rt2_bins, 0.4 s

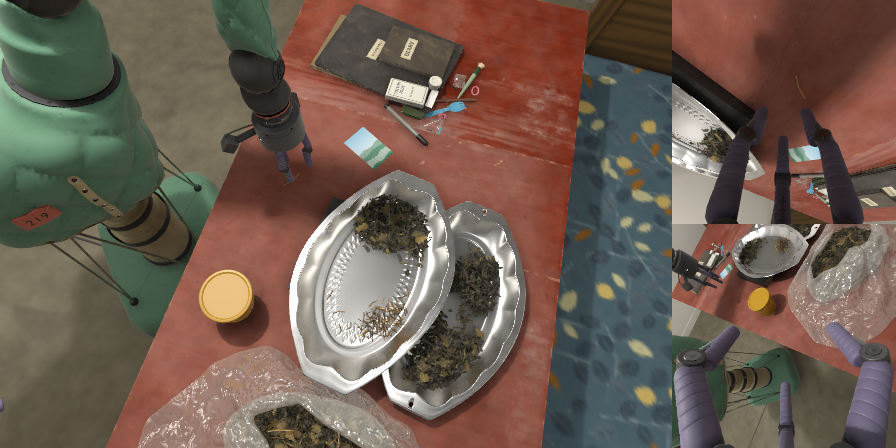R 540 -83 253, -1 77 -64, 100 3 3, 102. L 278 408 87, 17 7 -98, -94 -28 -19, 44. Camera 664 286 805, -31 18 -93, 47 88 1

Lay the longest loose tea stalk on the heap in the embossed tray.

0 128 128 128 128 128 128 0 126 124 101 117 151 123 145
